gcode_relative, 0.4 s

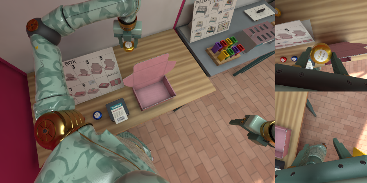R 462 -258 1141, 21 0 -98, 0 -100 0, 66. L 473 337 1168, 6 5 -100, 61 -79 -1, 55. Base. Camera 163 53 1636, 30 20 -93, 62 -78 3

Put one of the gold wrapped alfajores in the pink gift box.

T2 G91 G1 X12.0 Y-90.1 Z-17.7 A0.7 B-0.8 C3.1 S50.9
